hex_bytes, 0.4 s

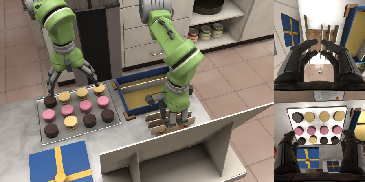R -201 619 581, 0 100 0, 95 0 32, 126, tips 18 -74 147, 18 74 147, -18 74 147, -18 -74 147. L 113 659 477, -1 100 3, -31 -3 95, 9, tips 18 12 147, 18 -12 146, -18 -12 146, -18 12 147. Base. Camera 1630, 1 75 67, 100 -1 0

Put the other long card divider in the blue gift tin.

8048007FE8008008000008008008008008008008008008008008008008027027F681B8087FFEC1800800800800800800800800800800800800800800800
